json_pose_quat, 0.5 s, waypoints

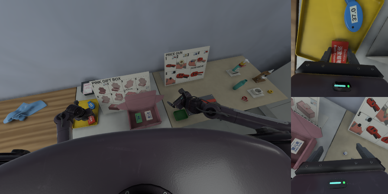R 433 -244 176, 65 19 -73, 54 -79 28, 110. L 387 426 24, 12 5 -99, 38 -93 0, 50. Base. Camera 118 -5 797, 47 -4 -88, -8 -100 0
{"right": {"position": [0.433, -0.244, 0.176], "rotation": [0.028, 0.874, 0.321, 0.364], "gripper": 0.110}, "left": {"position": [0.387, 0.426, 0.024], "rotation": [0.013, -0.980, -0.191, -0.062], "gripper": 0.050}, "base": [0.000, 0.000, 0.000]}

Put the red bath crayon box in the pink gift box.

{"left": {"position": [0.365, 0.366, 0.081], "rotation": [0.018, -0.982, -0.179, -0.057], "gripper": 0.041}}
